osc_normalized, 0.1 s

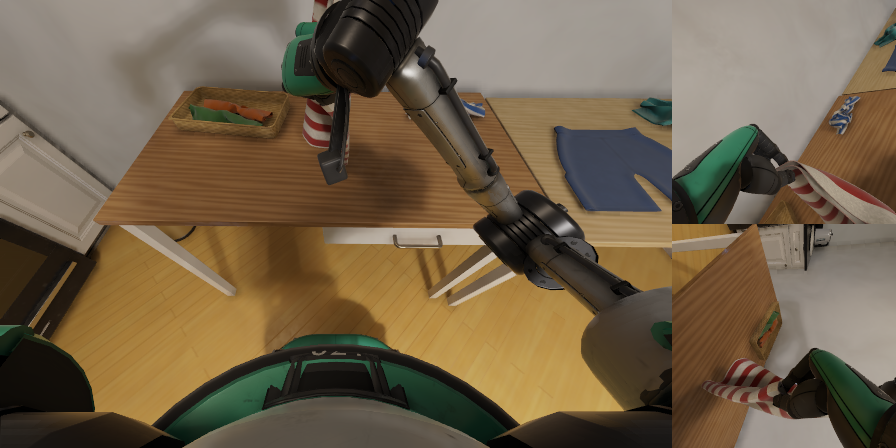R 483 11 1112, 72 -31 -62, 38 92 -1, 0, tips 15 38 126, 16 52 126, 7 45 63, -10 43 56, -22 42 51. L 625 18 1214, 30 -10 -95, -81 49 -31, 0, tips 15 -38 126, 17 -54 126, 6 -45 63, -10 -43 56, -22 -42 51. Base. Head 0 52. Camera 117 0 1306, 53 0 -85, 0 -100 0

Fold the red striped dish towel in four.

[-0.020, -0.007, 0.017, 0.018, 0.026, 0.034, 1.00, 0.000, 0.000, 0.000, 0.000, 0.000, 0.000, 0.000, 0.000, 0.000, 0.000, 0.000, 0.000, 0.000, 0.000, 0.000, 0.003, -0.010, -0.007, 0.032, -0.009, -0.085, 1.00, 0.000, 0.000, 0.000, 0.000, 0.000, 0.000, 0.000, 0.000, 0.000, 0.000, 0.000, 0.000, 0.000, 0.000, 0.000, 0.000, 0.000, 0.000, 0.000, 0.000]
